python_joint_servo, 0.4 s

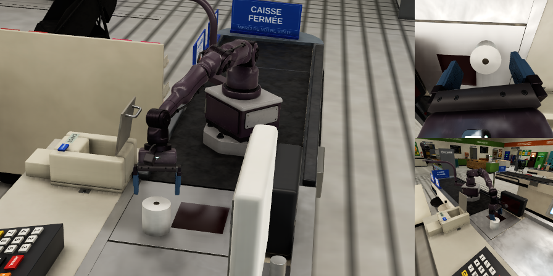R joints -38 73 -23 40 34 57 140, 531 335 123, 15 23 -96, 84 -54 0, 94. Camera 1360 1662 987, -54 -73 -42, -82 58 4
arm.servo_j([-0.658, 1.276, -0.396, 0.700, 0.594, 0.990, 2.446])
arm.gripper.move(0.094)

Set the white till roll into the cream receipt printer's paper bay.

arm.servo_j([-0.657, 1.306, -0.382, 0.724, 0.602, 0.938, 2.427])
